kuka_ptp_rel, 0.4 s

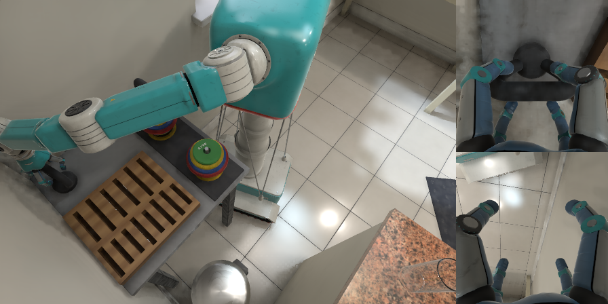R joints -15 53 -42 119 25 -69 106, 151 -333 668, 0 0 -100, 53 -85 0, 109, tips 0 -61 123, 61 0 123, 0 62 124, -61 0 123. L joints 66 54 -88 38 -73 68 -151, 551 525 847, 0 0 -100, -82 -57 0, 65, tips 0 39 123, 40 0 123, 0 -39 123, -40 0 123. Torso joints 489. Base. Camera -93 686 1670, 14 -45 -88, -94 -33 2

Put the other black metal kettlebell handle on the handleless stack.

R: GRIP(109.1)
L: GRIP(51.6)
L: SET_thumb({thumb_x 0.0, thumb_y -7.5, thumb_z 0.5})
L: SET_index({index_x -7.2, index_y 0.0, index_z 0.1})
L: SET_middle({middle_x 0.0, middle_y 7.7, middle_z 0.0})
L: SET_ring({ring_x 7.7, ring_y 0.0, ring_z 0.0})
